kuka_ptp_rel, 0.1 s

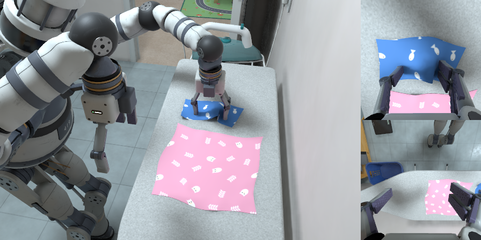R joints 169 41 71 81 -51 -115 42, 371 -249 1102, 0 0 -100, 0 100 0, 120. L joints 138 17 70 68 -68 -89 -42, 524 118 899, 6 6 -100, 100 3 6, 80. Torso joints 379. Camera 574 -641 1558, -14 72 -68, 98 19 0

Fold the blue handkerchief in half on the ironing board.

L: PTP_REL {A1 -0.23, A2 -0.29, A3 0.03, A4 -0.82, A5 0.35, A6 -0.39, A7 -0.51}
L: GRIP(46.0)
